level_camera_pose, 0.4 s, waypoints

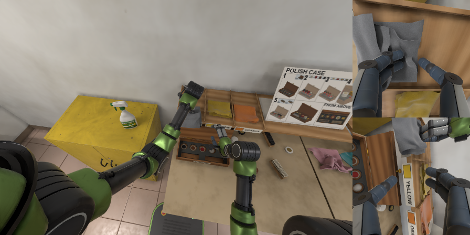R 199 641 373, -22 41 89, 6 -90 43, 52, tips 0 -35 145, 12 34 147, -12 34 147. L 94 662 567, 1 100 8, 15 -8 99, 27, tips 0 22 145, 12 -22 147, -12 -21 147. Base. Camera 1811, 0 80 59, 100 0 0
R550660343478541589506410543052t500500500i500500500m500500500 L523666392501600508515492599027t500500500i500500500m500500500 B500500500

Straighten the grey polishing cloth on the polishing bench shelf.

R550660343478541589506410543053 L522666385501600507514493599030t500501500i500499500m500497501
